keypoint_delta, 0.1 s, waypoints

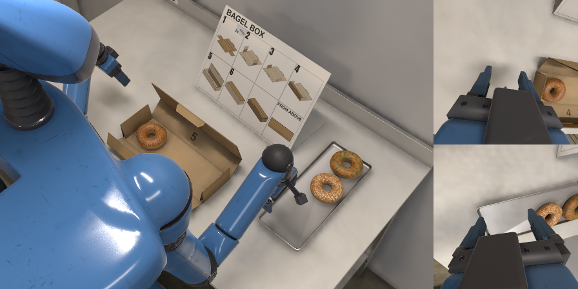R 178 1270 753, 12 98 14, 66 -19 72, 94. L -313 1248 1180, 30 92 23, 72 -6 -69, 60. Base. Camera 1356, 0 81 59, 100 0 0

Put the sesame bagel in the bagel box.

R533506496505501506504495506 L501500500499499500499500500 B500500500
